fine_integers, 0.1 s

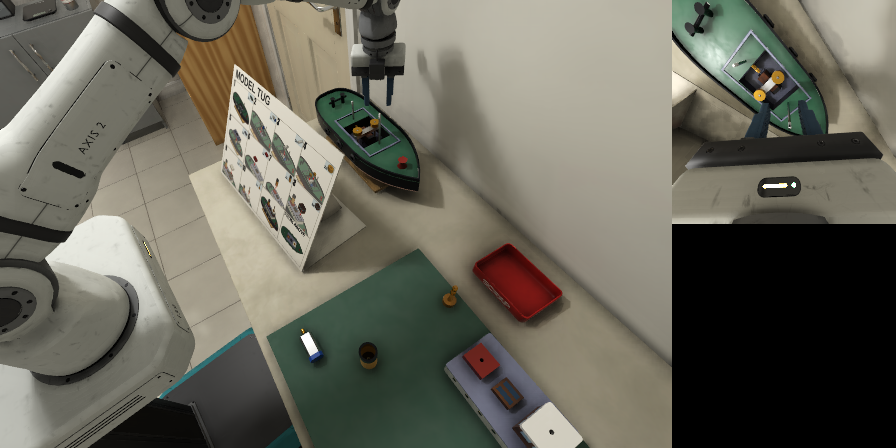R 763 133 186, 0 0 -100, 71 -70 0, 40. Base. Camera 307 -386 675, 28 50 -82, 79 -60 -10
76262,13283,18649,-28980,-12112,40,4016,0,0,0

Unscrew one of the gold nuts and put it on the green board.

77307,15805,15510,-29032,-11748,70,4016,13,-1,0
